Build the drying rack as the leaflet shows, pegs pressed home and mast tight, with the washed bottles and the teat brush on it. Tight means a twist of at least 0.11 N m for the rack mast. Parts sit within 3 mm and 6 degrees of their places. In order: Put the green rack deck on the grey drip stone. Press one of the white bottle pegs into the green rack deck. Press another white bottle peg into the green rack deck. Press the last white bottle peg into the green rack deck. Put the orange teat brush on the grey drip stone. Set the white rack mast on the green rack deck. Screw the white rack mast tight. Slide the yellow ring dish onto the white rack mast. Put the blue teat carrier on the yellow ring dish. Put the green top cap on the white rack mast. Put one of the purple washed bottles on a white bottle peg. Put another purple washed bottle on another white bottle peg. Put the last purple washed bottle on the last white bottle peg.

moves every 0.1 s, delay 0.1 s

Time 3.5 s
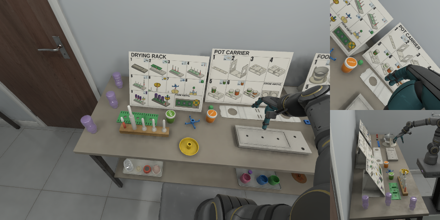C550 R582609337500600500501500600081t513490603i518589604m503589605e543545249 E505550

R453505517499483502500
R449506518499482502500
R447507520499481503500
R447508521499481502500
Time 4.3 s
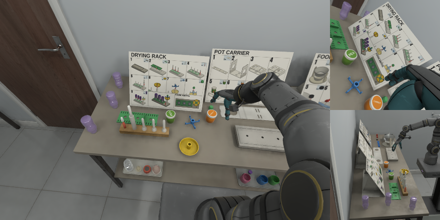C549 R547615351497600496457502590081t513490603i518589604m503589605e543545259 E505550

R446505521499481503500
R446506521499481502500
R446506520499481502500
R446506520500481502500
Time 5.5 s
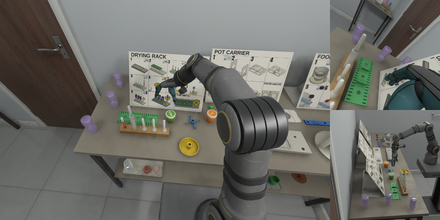C550 R498620369495599490414501550081t513490603i518589604m503589605e533554290 E505550

R490501504500496501500
hold
hold
hold
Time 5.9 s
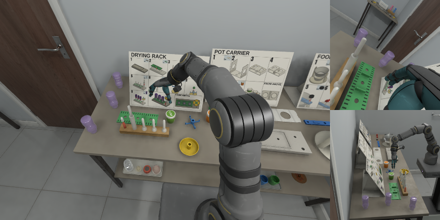C550 R494621371494599489411500546081t513490603i518589604m503589605e532555292 E505550

hold
hold
R502499501
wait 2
R501499500
R501499500
hold
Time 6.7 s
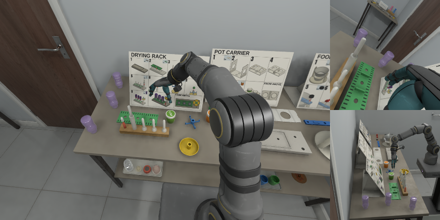C550 R494621371494599490411500546081t513490603i518589604m503589605e532555292 E505550

hold
R497501501500499500500
R491503502500497500500
R483506503501495499500
R477509504501493499500
R469511506501491500500
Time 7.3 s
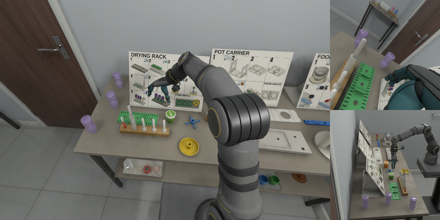C550 R491622372495599490410500543081t513490603i518589604m503589605e530557295 E505550

R462514508501488500500
R456516510502486500500
R452519510502485500500
R453521509502485500500
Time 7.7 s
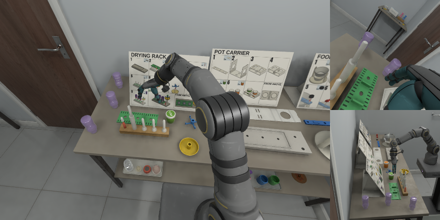C550 R475628375498600491404500527081t513490603i518589604m503589605e525566303 E505550

R457525508502485500500
R468532507502489500500
R478537505
R490538502
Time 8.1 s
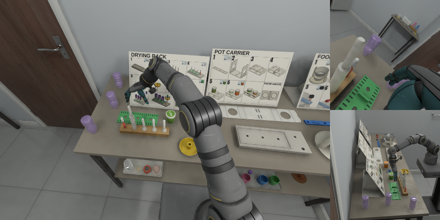C550 R464636378499600492401500514081t513490603i518589604m503589605e519578310 E505550

R497533501
R500526500e496509503
R501518500
R501510500
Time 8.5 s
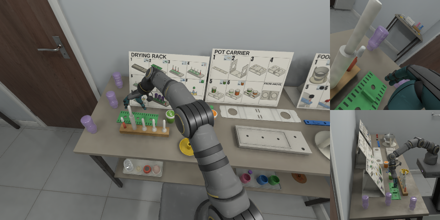C550 R462648378499600492401500513081t513490603i518589604m503589605e517582312 E505550

hold
hold
hold
R501505500
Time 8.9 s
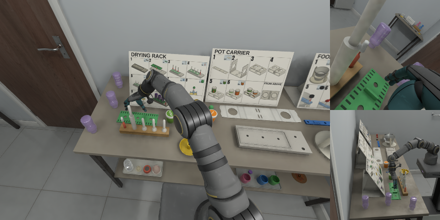C550 R462649378499600492401500513081t513490603i518589604m503589605e517582312 E505550

R501511500
R501520500499500500500
R501524500
R501523500
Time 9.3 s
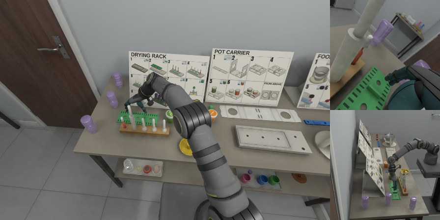C550 R462656378499600491401500513081t513490603i518589604m503589605e517585313 E505550

R501519500500499500500
R501512500
hold
hold
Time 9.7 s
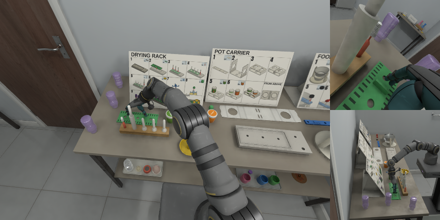C550 R462660378499600492401500512081t513490603i518589604m503589605e517588314 E505550

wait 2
R501500500
R501501500
R501502500
R501503500
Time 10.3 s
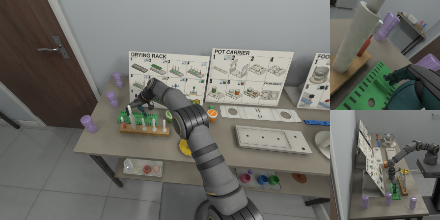C550 R462661378499600492401500512081t513490603i518589604m503589605e517588315 E505550

R501504500500500501500
R501504500
R501504500
R500503500
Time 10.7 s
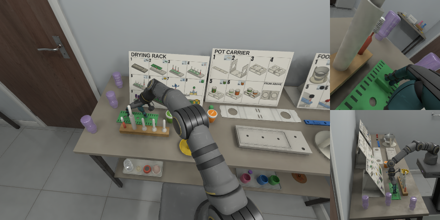C550 R462662378499600492401500512081t513490603i518589604m503589605e517589315 E505550

R500503500
R500503500
R501503500
R501503500500501500500
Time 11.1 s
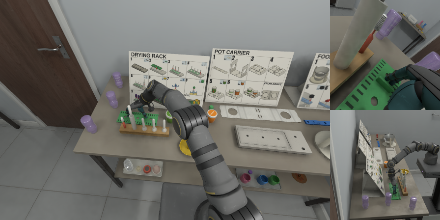C550 R462663378499600492401500512081t513489603i518589604m503589605e517589315 E505550

R501504500
R501505500
R501499500500500500500
hold
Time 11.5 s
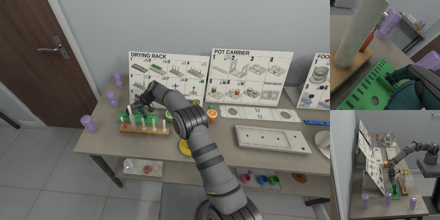C549 R462664378498600492401499513081t513489603i518589604m504590605e517590316 E505550

hold
hold
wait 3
R501500499
hold
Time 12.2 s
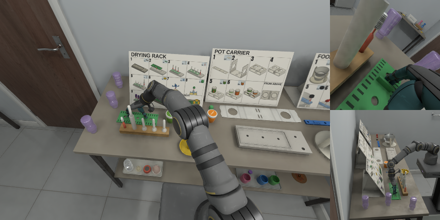C550 R462664378498600492401499513081t513489603i518589604m503590605e517589315 E505550

hold
R501501500
hold
R501500500
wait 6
Rm500499501
hold
hold
Rt500501500i500499500m500498500
Rt500505501i500495501m500495500
Ri500494501
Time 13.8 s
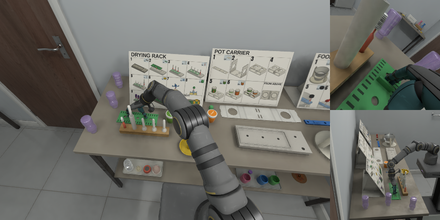C550 R462664378498600492401499513081t513490603i518588605m503590605e517589315 E505550

R501499500i500493501m500495500
Ri500495500m500495500
R500500500i500499500m500495500
Ri500501500m500495500
Rm500494500
